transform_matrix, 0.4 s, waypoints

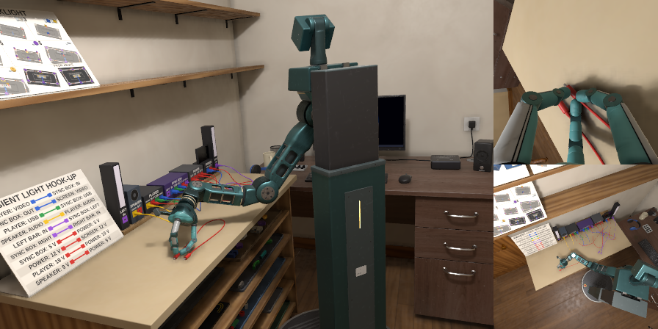R 18 588 835, -47 38 -80, 62 -50 -61, 9, tips 0 -19 152, 8 5 149, -9 5 149. Base. Camera -1232 844 1426, 89 -38 -25, -41 -91 -9
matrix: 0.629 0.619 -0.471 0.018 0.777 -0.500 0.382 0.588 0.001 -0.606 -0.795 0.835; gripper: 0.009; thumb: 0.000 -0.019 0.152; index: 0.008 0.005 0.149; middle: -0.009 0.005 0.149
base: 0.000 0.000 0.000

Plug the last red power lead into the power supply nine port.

matrix: 0.629 0.619 -0.471 0.018 0.777 -0.500 0.382 0.588 0.001 -0.606 -0.795 0.861; gripper: 0.000; index: 0.001 0.001 0.144; middle: -0.001 0.001 0.145
